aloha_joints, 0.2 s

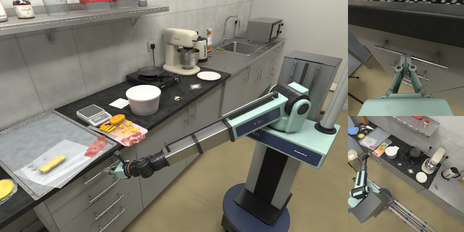R joints 31 70 133 128 -81 -30 92, 727 -538 45, 42 -82 -37, -89 -46 1, 0. Torso joints 605. Base. Camera 1038 219 834, -61 -58 -53, -69 73 0
[0.543, 1.221, 0.133, 0.128, -1.407, -0.516, 1.604, 0.00, 0.605, 0.000, 0.000, 0.000]

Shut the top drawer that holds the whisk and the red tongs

[0.552, 1.223, 0.135, 0.131, -1.402, -0.509, 1.596, 0.00, 0.605, 0.000, 0.000, 0.000]
